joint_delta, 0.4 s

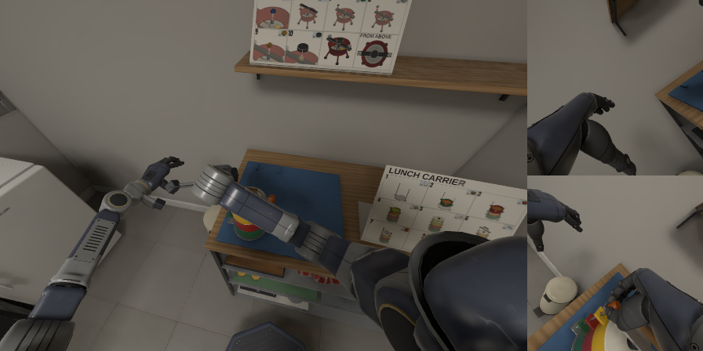R joints -2 42 -45 93 -9 -98 54, 540 -13 1067, 14 -3 -99, 97 -19 14, 8, tips 16 36 123, 22 55 125, 4 62 125, -13 55 122, -27 57 109. L joints 39 47 -64 63 92 -24 -54, 698 149 1017, 50 -33 -80, -68 43 -60, 96, tips 15 12 123, 21 -106 124, 4 -106 125, -13 -107 122, -28 -104 102. Torso joints 701. Base. Camera 112 -22 1563, 66 -20 -73, -29 -96 0

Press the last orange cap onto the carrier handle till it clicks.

R500503502505501493497492t500517494i499492497m500487494r500499500l499499500 L502499498504497501503500t500500500i500500500m500500500 B500500500
